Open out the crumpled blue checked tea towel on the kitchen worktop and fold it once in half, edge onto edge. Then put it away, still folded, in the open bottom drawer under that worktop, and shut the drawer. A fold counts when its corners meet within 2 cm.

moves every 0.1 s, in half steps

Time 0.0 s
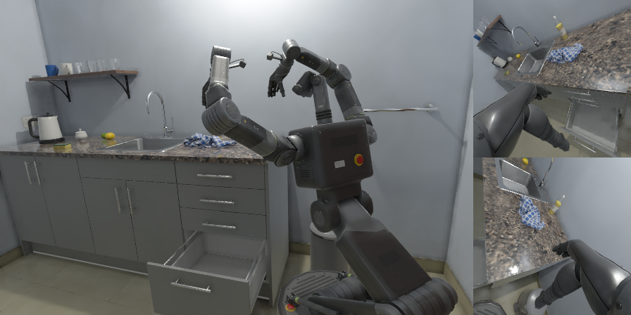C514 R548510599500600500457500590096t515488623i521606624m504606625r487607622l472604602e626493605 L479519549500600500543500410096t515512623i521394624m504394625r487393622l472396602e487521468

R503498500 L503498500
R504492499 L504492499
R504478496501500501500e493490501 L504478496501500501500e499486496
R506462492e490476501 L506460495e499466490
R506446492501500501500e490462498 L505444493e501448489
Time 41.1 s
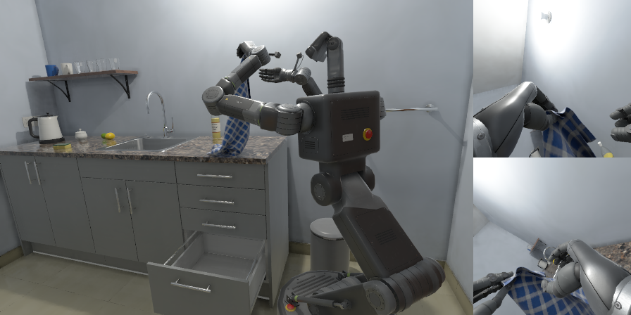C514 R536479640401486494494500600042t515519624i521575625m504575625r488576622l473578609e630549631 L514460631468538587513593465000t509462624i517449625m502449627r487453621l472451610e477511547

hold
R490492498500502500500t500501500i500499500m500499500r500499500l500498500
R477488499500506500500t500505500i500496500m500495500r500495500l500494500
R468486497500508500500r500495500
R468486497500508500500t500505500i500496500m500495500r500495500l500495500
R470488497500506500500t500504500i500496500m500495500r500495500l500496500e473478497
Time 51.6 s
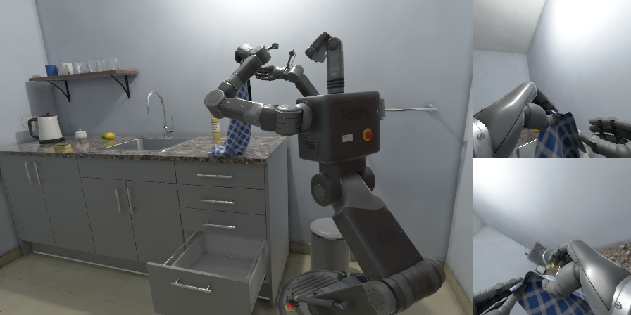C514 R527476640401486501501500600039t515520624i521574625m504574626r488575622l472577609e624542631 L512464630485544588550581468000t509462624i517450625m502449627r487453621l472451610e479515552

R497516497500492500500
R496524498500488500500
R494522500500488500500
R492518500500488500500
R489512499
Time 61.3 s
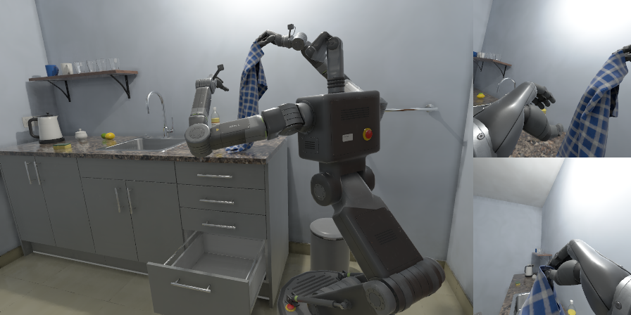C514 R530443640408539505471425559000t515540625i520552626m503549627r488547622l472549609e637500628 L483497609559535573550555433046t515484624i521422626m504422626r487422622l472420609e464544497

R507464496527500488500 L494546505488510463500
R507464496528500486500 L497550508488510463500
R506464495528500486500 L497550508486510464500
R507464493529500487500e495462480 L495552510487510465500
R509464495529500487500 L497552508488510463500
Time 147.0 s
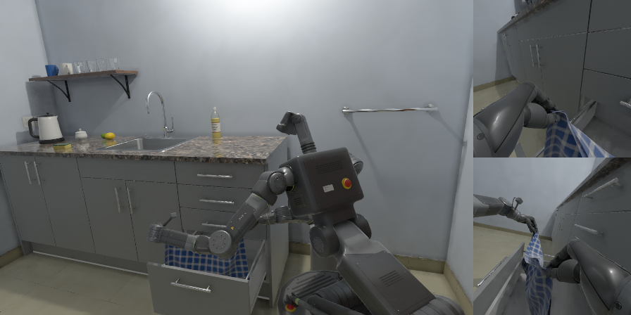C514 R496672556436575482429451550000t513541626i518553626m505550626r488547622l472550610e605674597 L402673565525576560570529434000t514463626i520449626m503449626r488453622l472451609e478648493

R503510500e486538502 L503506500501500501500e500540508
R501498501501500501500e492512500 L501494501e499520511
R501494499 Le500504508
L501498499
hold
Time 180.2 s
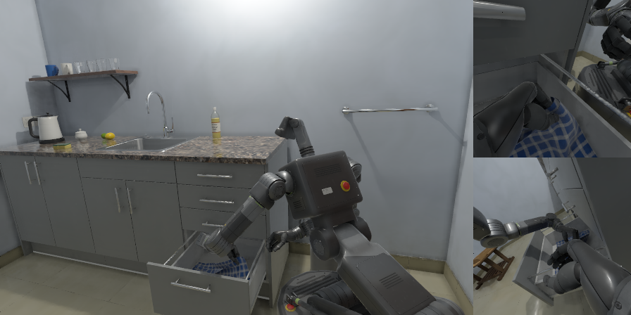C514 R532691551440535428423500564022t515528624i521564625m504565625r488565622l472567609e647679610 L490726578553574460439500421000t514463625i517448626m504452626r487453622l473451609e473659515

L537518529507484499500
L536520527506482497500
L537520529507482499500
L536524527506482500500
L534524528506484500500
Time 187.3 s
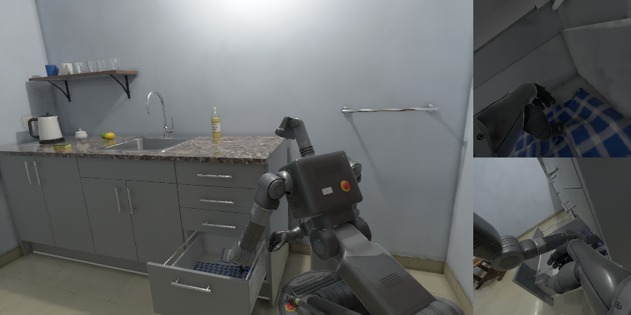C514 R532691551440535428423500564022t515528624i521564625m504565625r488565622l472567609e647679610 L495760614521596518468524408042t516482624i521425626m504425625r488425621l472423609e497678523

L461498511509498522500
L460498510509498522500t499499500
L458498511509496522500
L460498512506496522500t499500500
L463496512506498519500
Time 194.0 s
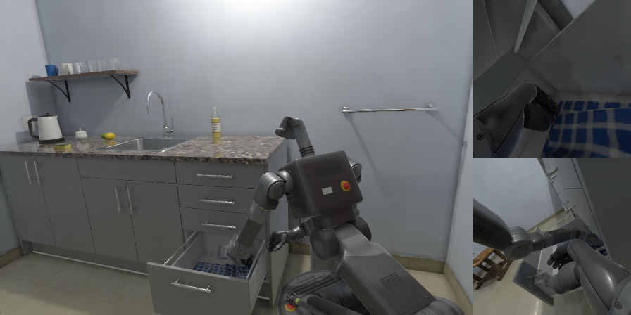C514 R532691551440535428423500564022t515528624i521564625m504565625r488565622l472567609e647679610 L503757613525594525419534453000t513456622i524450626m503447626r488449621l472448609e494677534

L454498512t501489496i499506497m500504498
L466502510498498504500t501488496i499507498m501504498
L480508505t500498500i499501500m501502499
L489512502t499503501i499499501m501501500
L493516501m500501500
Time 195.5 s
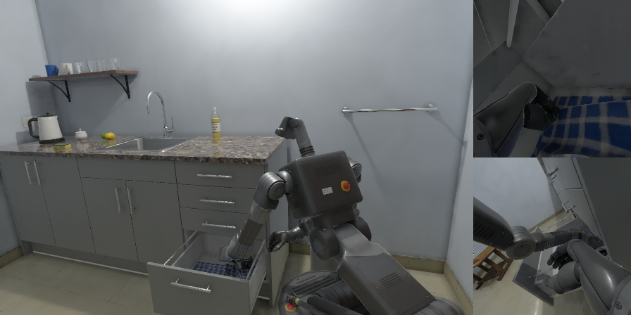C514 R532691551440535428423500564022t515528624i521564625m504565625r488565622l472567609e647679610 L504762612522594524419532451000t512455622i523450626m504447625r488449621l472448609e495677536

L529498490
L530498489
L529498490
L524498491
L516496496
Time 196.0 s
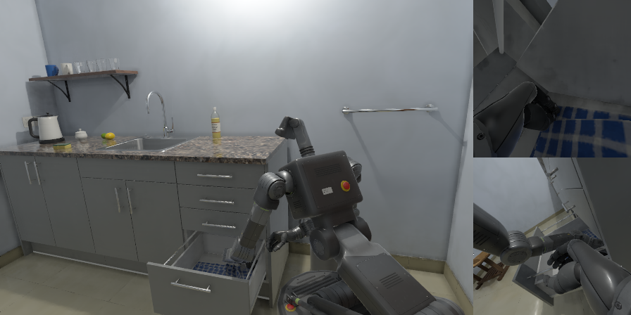C514 R532691551440535428423500564022t515528624i521564625m504565625r488565622l472567609e647679610 L511762610522594524419532451000t512455622i523450626m504447625r488449621l472448609e497678531

hold
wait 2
L500500500
L500504500
L501504499
L501502499
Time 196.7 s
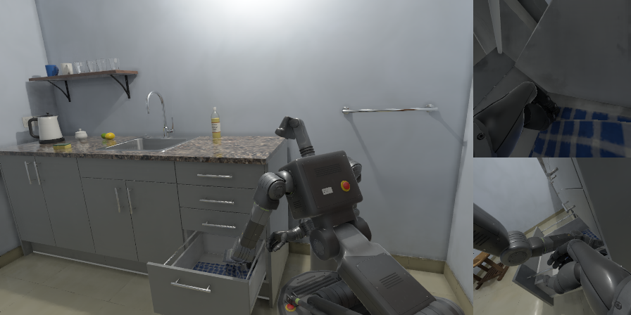C514 R532691551440535428423500564022t515528624i521564625m504565625r488565622l472567609e647679610 L511762610523594524419532451000t512455622i523450626m504447625r488449621l472448609e498678531

L506500497500504500500
L512500495501506499500t502492498i499508497m501503499r500504500l501504500
L516498494501508499500t503485494i498512495m501505497
L516498491503510500500t503483493i497513495m501506497
L516498491501510501500l500501500
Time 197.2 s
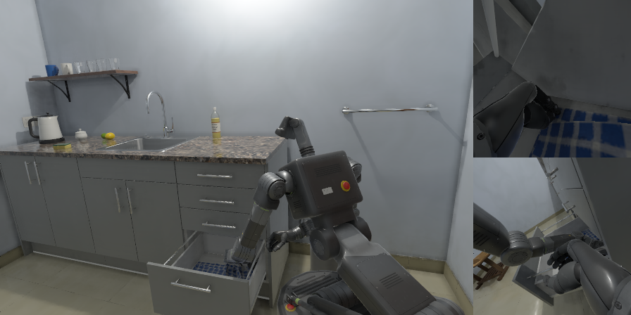C514 R532691551440535428423500564022t515528624i521564625m504565625r488565622l472567609e647679610 L514763609524594524417533456000t513452621i524456623m504447626r488453621l473451609e498679532

L516500491501510501500t503486494i496507497
L516498494501510499500
L514498495501508499500t504486494
L510498496i496506497
L506498497500502500500
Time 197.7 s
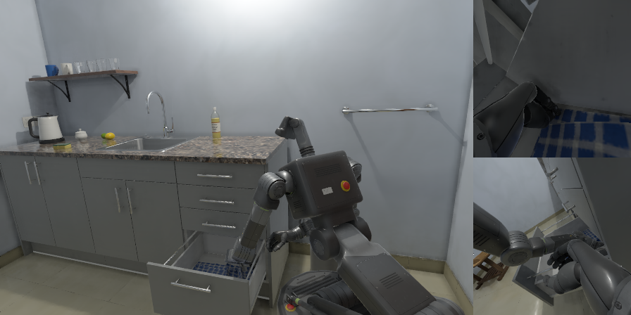C514 R532691551440535428423500564022t515528624i521564625m504565625r488565622l472567609e647679610 L517763607526594523414534462000t513451621i524457623m504447626r488453621l472451609e498679532

hold
Li497508496
hold
hold
Li499509496m500508496
hold
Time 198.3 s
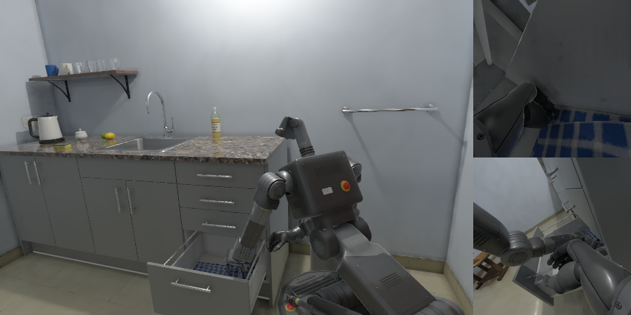C514 R532691551440535428423500564022t515528624i521564625m504565625r488565622l472567609e647679610 L517763607526594523414534462000t510451621i519455624m504445626r488453621l472451609e498679532

L501500501
hold
L500498500
hold
hold
hold
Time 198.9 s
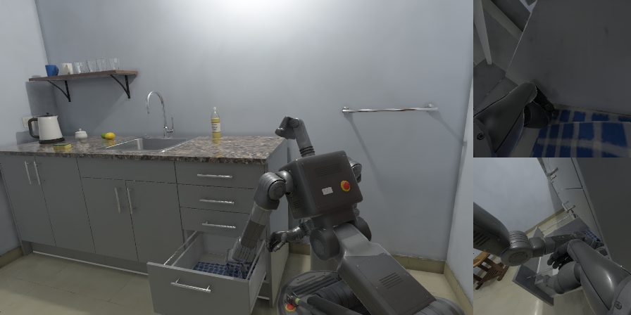C514 R532691551440535428423500564022t515528624i521564625m504565625r488565622l472567609e647679610 L517763607526594523414534462000t509451621i518455623m503445626r488453621l472451609e498679532

L497484503
L491472505
L478470509
L468478513e490496512
L455488519
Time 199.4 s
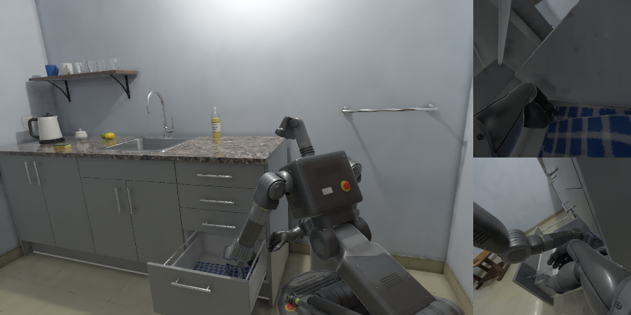C514 R532691551440535428423500564022t515528624i521564625m504565625r488565622l472567609e647679610 L512758609526594523414534462000t509451621i518455623m503445626r488453621l472451609e496678532

L455494522t507490497i502504498m501507497r500496500l500496500
L457500521t506498500i503499500m501504498
L468504516t504504501i503496501m500503499
L480510510t503505501i502496502m500502499
L488514505t502503500
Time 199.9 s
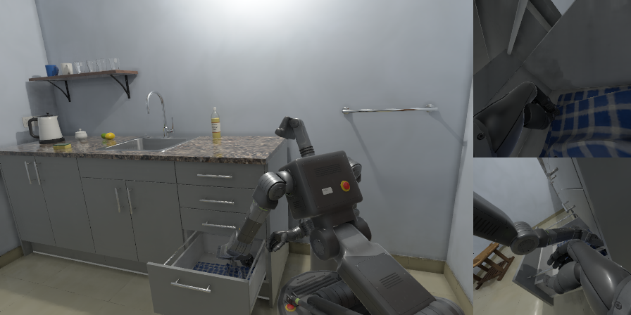C514 R532691551440535428423500564022t515528624i521564625m504565625r488565622l472567609e647679610 L504760613527593523414534462000t511453621i522454624m503446626r488449621l472447609e494676541

L494516503i502496501
L497514500
L506508497
L513502496i501496502
L517498492t502496499i500504499m501504498r500504500l500504500
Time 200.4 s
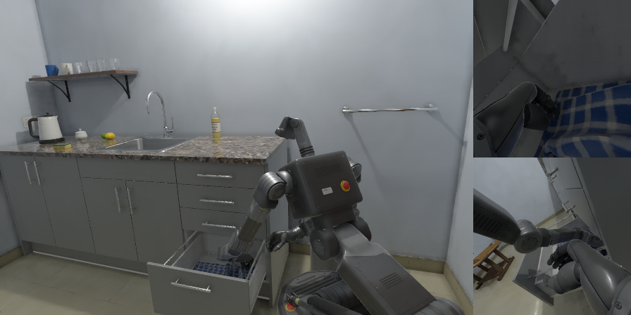C514 R532691551440535428423500564022t515528624i521564625m504565625r488565622l472567609e647679610 L505762613527594523414534462000t511453621i523454624m503446626r488449621l472448609e495676544

L519498491t503488495i499508497m501506497
L519500491t504486494i498509496m501507497
L520498492t504487495i497506497
L520498492
L517498492
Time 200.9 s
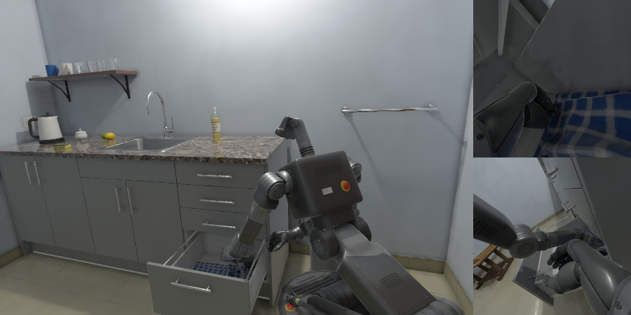C514 R532691551440535428423500564022t515528624i521564625m504565625r488565622l472567609e647679610 L509762611526594523414534462000t512451621i523458623m503446626r488453621l472451609e496677540

L510498496t504487495
Lt505487494i497505497m501508496
hold
Lt505487494
Lt505487495
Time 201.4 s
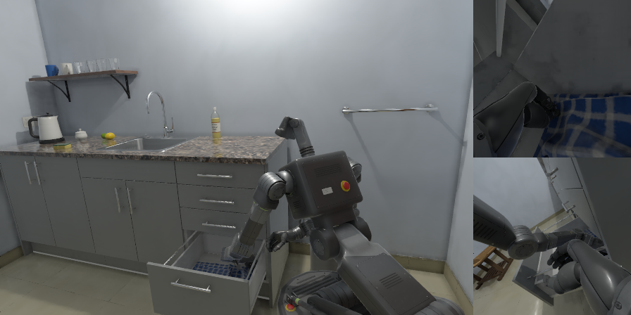C514 R532691551440535428423500564022t515528624i521564625m504565625r488565622l472567609e647679610 L510762611526594523414534462000t513450621i523458623m504446626r488453621l472451609e497678538

Li497506497
L497486500t504492497i498502499m501504497r499497501l499497501
L493464498t503511502i500488503m500491500r499487502l497486502
L489454497506506503500t503533504i502469504m500480500r499471502l498473502
L487464495511514509500t503540504i501465503m500477500r500471500l501467499
L489480497518522514500t503533502i499473501m500485499r501482499l503477498
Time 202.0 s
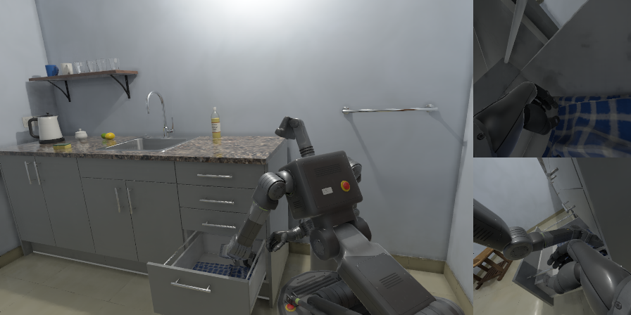C514 R532691551440535428423500564022t515528624i521564625m504565625r488565622l472567609e647679610 L508756610525594525411533467031t514475625i523431627m504427626r486427624l470425612e493676533

L487486498519524515500i498485498m500489499r501490498
L484488501520526516500r501494499l501497499
L483490499519526515500
L486492499519526515500i500499500
L485492498519526515500
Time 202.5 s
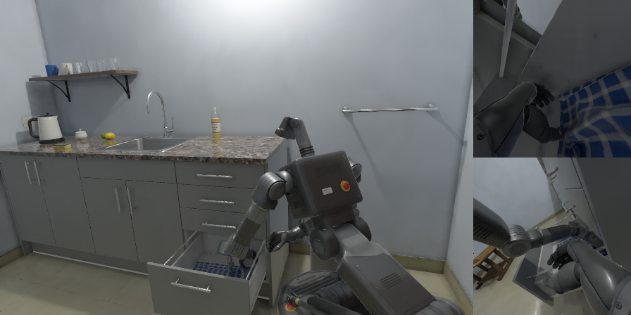C514 R532691551440535428423500564022t515528624i521564625m504565625r488565622l472567609e647679610 L504754611520591536403524491059t515490624i521416625m504417625r488416622l472414609e490675533

L484494501521526514500
L480496505522524512500
L480500508525524510500
L481502506525526510500
L484502506524524508500
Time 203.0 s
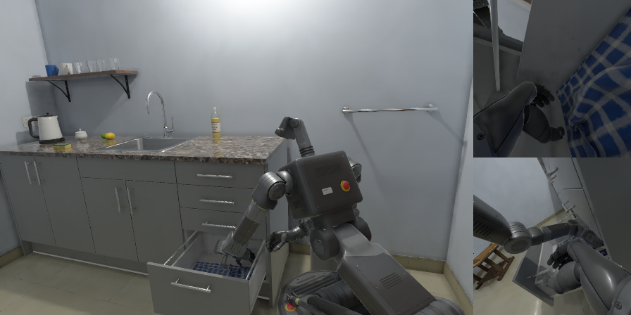C514 R532691551440535428423500564022t515528624i521564625m504565625r488565622l472567609e647679610 L499754612520585549402514516059t515490624i521416625m504416625r488416622l472414609e489673536

L484502506518520508500
L490502504513514505500
L494500503
hold
hold
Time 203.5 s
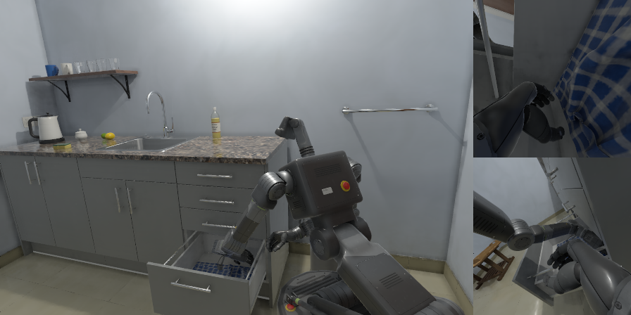C514 R532691551440535428423500564022t515528624i521564625m504565625r488565622l472567609e647679610 L497754613523581555404508527059t515490624i521416625m504416625r488416622l472414609e488673539

hold
L504508504
L508520512500502500500
L509524513
L505520512
L503516506500500500500
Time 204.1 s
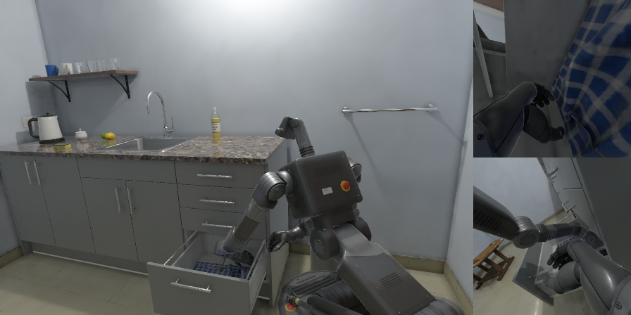C514 R532691551440535428423500564022t515528624i521564625m504565625r488565622l472567609e647679610 L498759615523581554404509528059t515490624i521416625m504416625r488416622l472414609e491673545

L503514503
L503514500
L501512499
hold
hold
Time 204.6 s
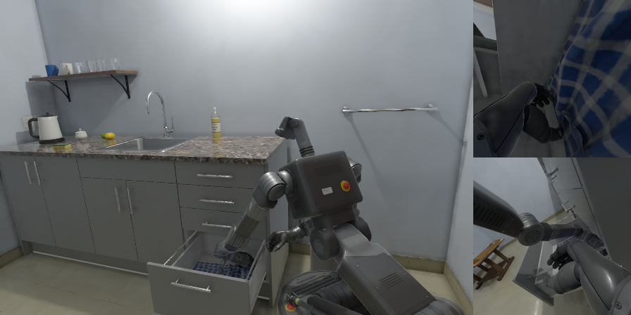C514 R532691551440535428423500564022t515528624i521564625m504565625r488565622l472567609e647679610 L499762616523581555404509528058t513490624i521416625m504416625r488416622l472414609e492673550

hold
L500502497500498503500t502501501
L502502496501494507500
Lt503501501
hold
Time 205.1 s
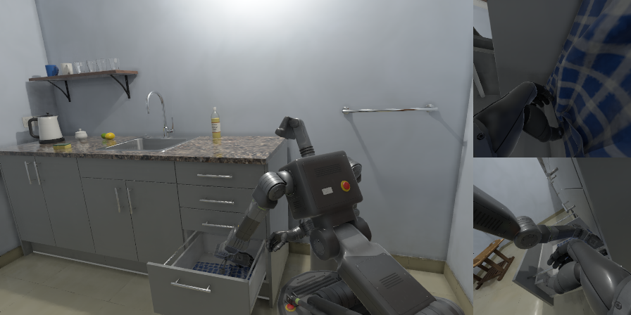C514 R532691551440535428423500564022t515528624i521564625m504565625r488565622l472567609e647679610 L499762615519581556403505526058t513490625i520416625m504416625r488416622l472414609e492674546

Lt504501500
Li501500500
hold
Lt505508500i501493500m500493500r500493500l501496500
L503500497t505516500i501486500m500488500r500488500l501492498
L506500495t505518499i501484499r500489500l500493498
L506500495t505515498i501488499l499494498
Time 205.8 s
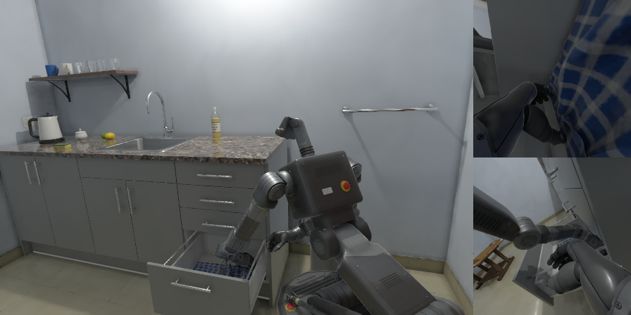C514 R532691551440535428423500564022t515528624i521564625m504565625r488565622l472567609e647679610 L499762615519581556403505526085t514504624i521401625m504405625r488404622l473406607e492674545

L506500495t505509498
L504500496t503502500i500500501r500501500l500499500
L506500495499498501500t501492502i499507501m500502500r500506500l500504502
L506500495t500484503i499511502m500503500
L507500496t501478502i499513501m500505500
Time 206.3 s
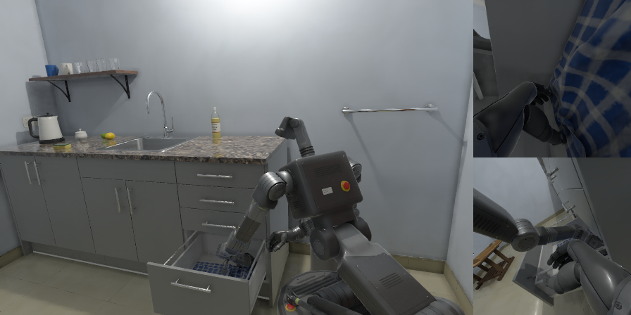C514 R532691551440535428423500564022t515528624i521564625m504565625r488565622l472567609e647679610 L500762615518581556403505525078t513499625i520405626m504407625r488409622l472408608e492675543

L503500497500500500500t502480501i500510501m500504500
Lt502489500r500501500
Lt502498500i501503500m500503500r500504500l500502501
Lt502502499i501502499r500505500l500503501
Lt502504499i501501499l500501500
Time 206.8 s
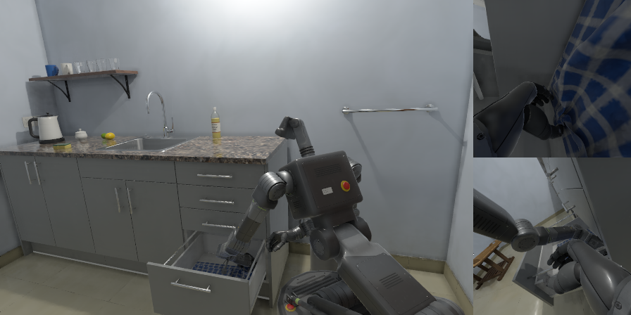C514 R532691551440535428423500564022t515528624i521564625m504565625r488565622l472567609e647679610 L501762615518581556403505525060t513487625i520412626m504412625r488413622l472411609e492675543

Lt502509500i501496500m500496500r500497500l500496498
Lt502518500i501491501m500488501r500489500l500489496
Lt502521499i501484499m500483500r500484500l500486494
Lt502518497m500487499r500487500l500489495
L501500499501500501500t503512497i501490497r500491499
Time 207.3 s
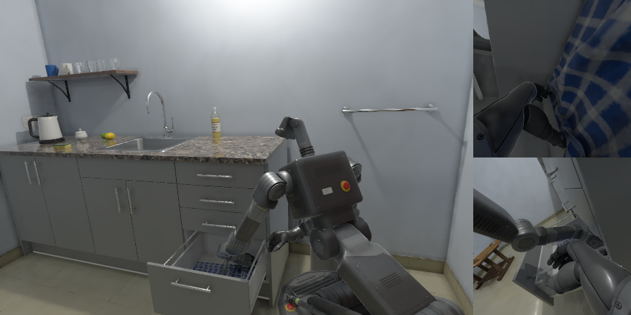C514 R532691551440535428423500564022t515528624i521564625m504565625r488565622l472567609e647679610 L501762614518581556403505525096t513509624i521397625m504396626r488398622l472397603e492675543

Lt503508497i501494497r500495499
Lt503506498
L500498500499498501500
Lt502501500
Lt501500500i500495498
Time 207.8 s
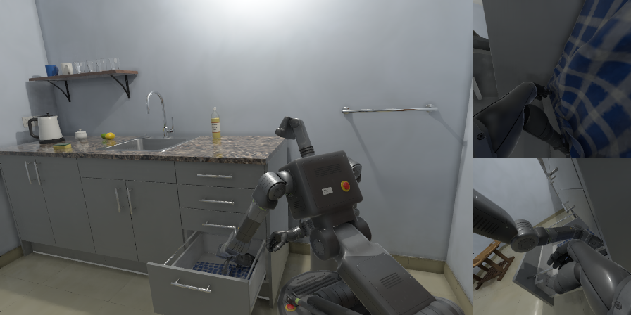C514 R532691551440535428423500564022t515528624i521564625m504565625r488565622l472567609e647679610 L501763615517581556403504524096t516516622i521395624m504394625r488394621l472396602e492675542

Lt501499500
Lt501498500
Lt501498501
L501498499t501497501i501498499
hold
Lt501497501i501499499
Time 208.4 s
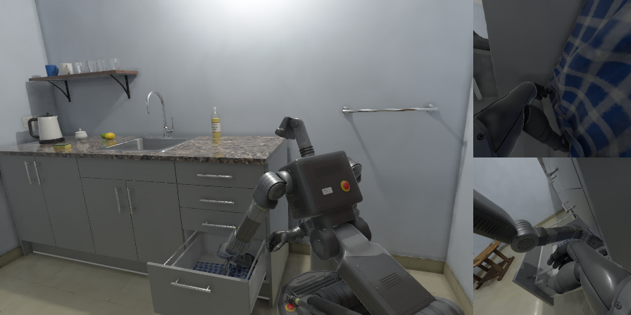C514 R532691551440535428423500564022t515528624i521564625m504565625r488565622l472567609e647679610 L501763615517581556403504524096t515514622i521393624m504394625r488394621l472396602e492675542

Lt501497501
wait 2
Lt501497500
Lt501497501
Li500497499
Lt502497501
hold
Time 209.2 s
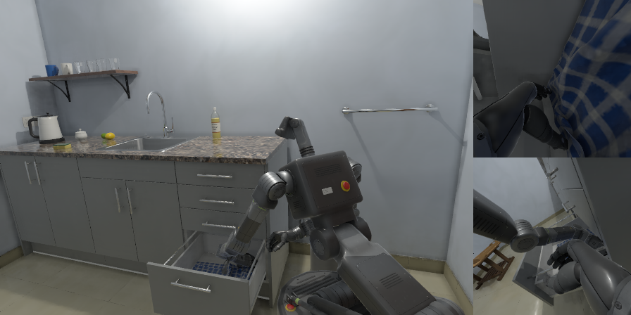C514 R532691551440535428423500564022t515528624i521564625m504565625r488565622l472567609e647679610 L500763614517581556403504524096t515510623i521393624m504394625r488394621l472396602e492675542

hold
Lt503498500i500501500
Li500502501
Lt503499500
hold
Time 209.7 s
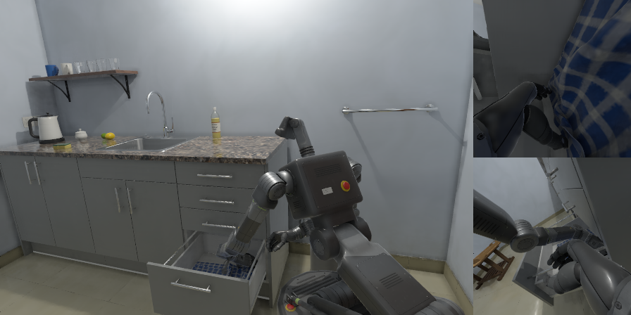C514 R532691551440535428423500564022t515528624i521564625m504565625r488565622l472567609e647679610 L501763615517581556403504524096t515509623i521394624m504394625r488394621l472396602e492675542

Li500502501
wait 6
Li501500500
Lt503499500
Li501499500
hold
hold
Lt503499501
hold
hold
Lt502500500
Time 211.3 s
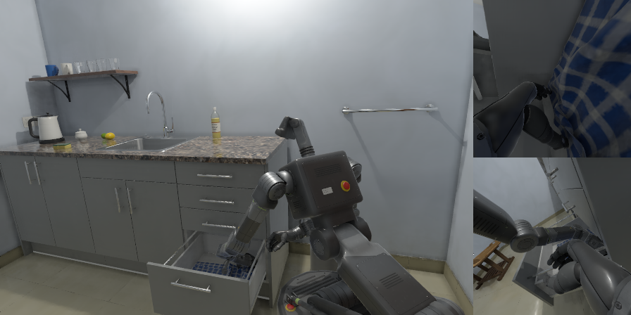C514 R532691551440535428423500564022t515528624i521564625m504565625r488565622l472567609e647679610 L501762615517581556403503524096t516509623i521394624m504394625r488394621l472396602e492675542

L501500499500500500500
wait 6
Li499500500
hold
hold
Li501500500
Lt502499500
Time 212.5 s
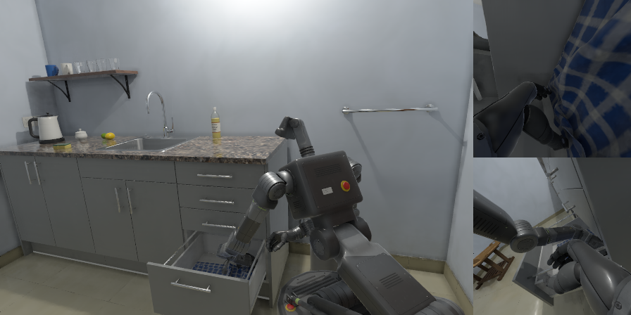C514 R532691551440535428423500564022t515528624i521564625m504565625r488565622l472567609e647679610 L501762615517581556403503524096t516509623i521394624m504394625r488394621l472396602e492675541

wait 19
Li501499500
hold
hold
hold
hold
hold
Lt503499500i501501500
hold
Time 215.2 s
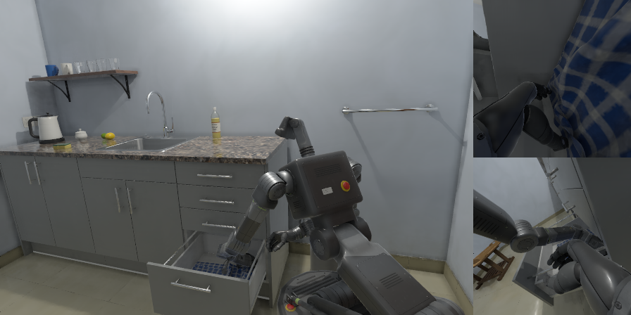C514 R532691551440535428423500564022t515528624i521564625m504565625r488565622l472567609e647679610 L501763615517581556403503524096t516509623i521394624m504394625r488394621l472396602e492675542

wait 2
Li500501500
hold
Li500502500
Li500503501
Li500505502
Li500506502
Li500507502
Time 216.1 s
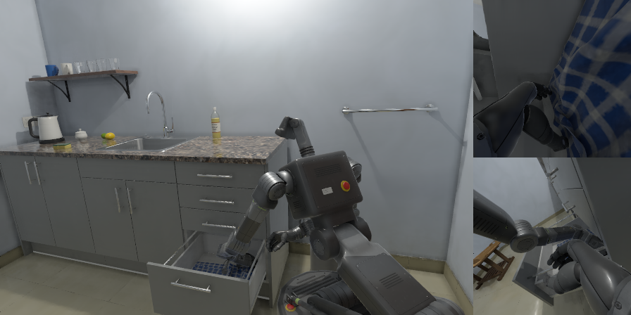C514 R532691551440535428423500564022t515528624i521564625m504565625r488565622l472567609e647679610 L501762615517581556403504524096t516509622i521398625m504394625r488394621l472396602e492675542

Lt502500500i500507502
Li500506501
Li500506501
hold
L499498499i501504501
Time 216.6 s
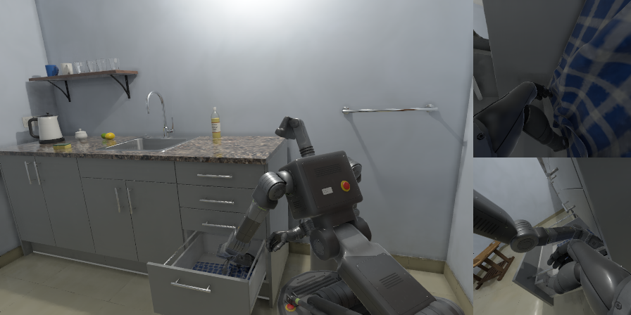C514 R532691551440535428423500564022t515528624i521564625m504565625r488565622l472567609e647679610 L501762615517581556403504524094t517509622i520404626m504394625r488394621l472396602e492675542

L497484497
L497468494
L495462491496492498500t499502501i501499500e490498463
L493466490492484497500t497503501i500490498
L489474488485476495500i500488497
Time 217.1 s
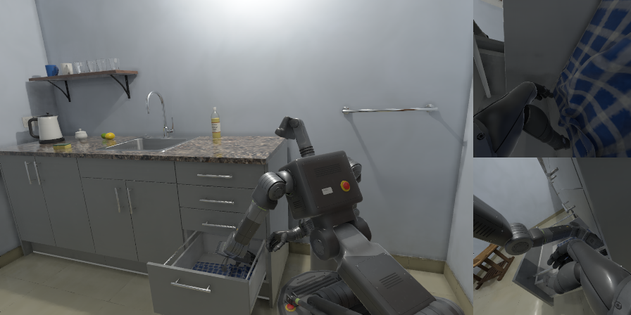C514 R532691551440535428423500564022t515528624i521564625m504565625r488565622l472567609e647679610 L500757613515583554402505519096t517511623i521403626m504394625r488394621l472396602e490675535

L488476490482472495500t498501500i500491498
L486476488478470493500
L487478485479470492500
L485480487480472493500
L489484488485476495500
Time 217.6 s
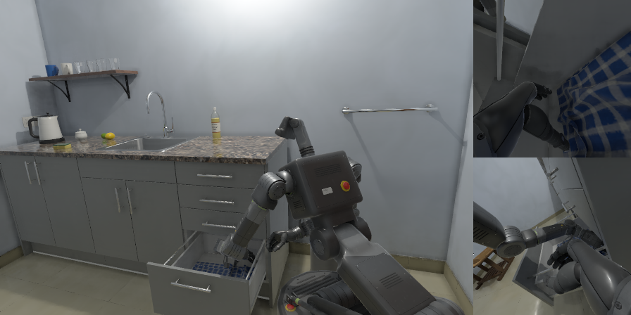C514 R532691551440535428423500564022t515528624i521564625m504565625r488565622l472567609e647679610 L496752609508590542401512494096t515512623i521394624m504394625r488394621l472396602e487673528

L495488494490486498500
L499494499496494498500
L500496500
hold
hold
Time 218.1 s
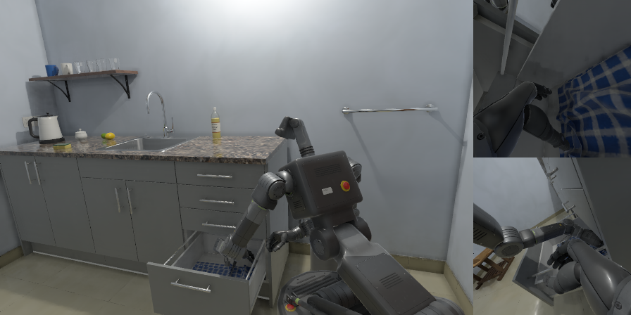C514 R532691551440535428423500564022t515528624i521564625m504565625r488565622l472567609e647679610 L495751609507592539402513487096t515512623i521394624m504394625r488394621l472396602e487672526

hold
hold
Lt517491502i501493497m500497500r500499500
Lt548461497i502480490m500488498r499492498l499498499
Lt559431479i504471482m501467489r498480491l496494496
Lt536413459i505470476m501466485r496475487l492488490
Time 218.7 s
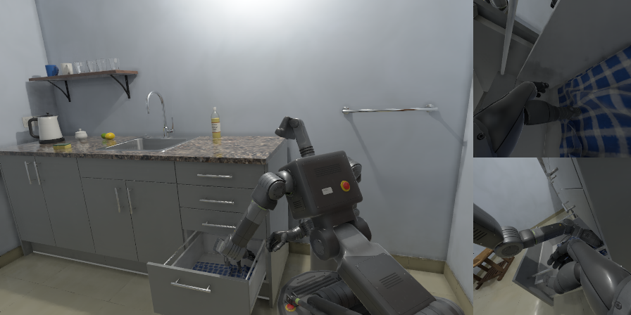C514 R532691551440535428423500564022t515528624i521564625m504565625r488565622l472567609e647679610 L495751609507592539402513487076t573462613i524371611m504369619r486379616l470392600e487672526

Lt494420455m501470481r496474482l490486488
Lt478450470m500485488r497486490l492487487
Lt485481489i500497496m500494495r499491491l496495494
Lt494498501i501502502m500506505r500497497l499498497
Lt496507510i502508508m500550522r501524515l500508506
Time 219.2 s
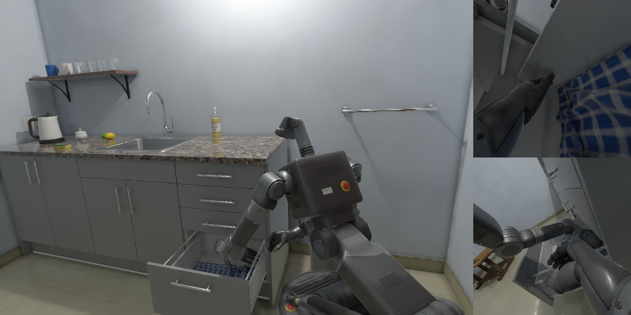C514 R532691551440535428423500564022t515528624i521564625m504565625r488565622l472567609e647679610 L495751609507592539402513487025t559399577i527363604m504354609r483359601l461382591e487672526

Lt489514515i503517513m500598501r505579514l506543515
Lt480519515i502523514m501596458r507601474l514576492
Lt478514509m502556443r505570444l515569458
Lt485509503r502524447l515531450
Li500502500m500501488l505504471
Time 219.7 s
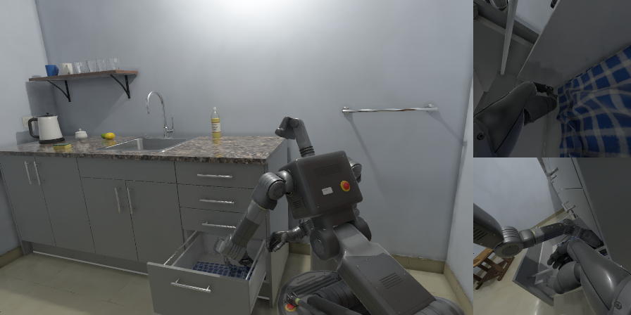C514 R532691551440535428423500564022t515528624i521564625m504565625r488565622l472567609e647679610 L495751609507592539402513487000t533420594i529391623m505461570r490463563l478463559e487672526

Lt499503501i500499499m500500493l500500493
L497498497501498501500t500502501m500499495l500500498
L481496488504492507500t500501500
L463492474509486513500
L445488464513480518500l500499499
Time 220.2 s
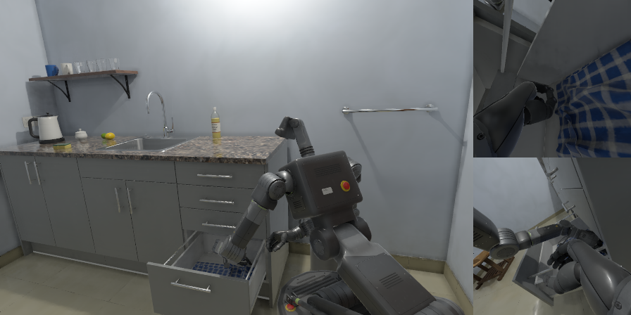C514 R532691551440535428423500564022t515528624i521564625m504565625r488565622l472567609e647679610 L490750606499591542402508481000t533422594i528394624m505460564r490463559l478463555e486671522

L437486458516476521500
L433488456517474522500
L437492458517474522500e516490434
L439500463513480518500
L442512469508488512500
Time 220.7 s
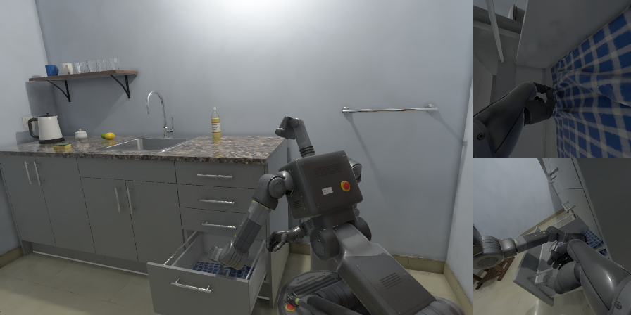C514 R532691551440535428423500564022t515528624i521564625m504565625r488565622l472567609e647679610 L473749596477583551407496463000t533422594i528394624m505460564r490463559l478462555e487668505

L445524475
L456532481
L469534490
L484530504
L498522515
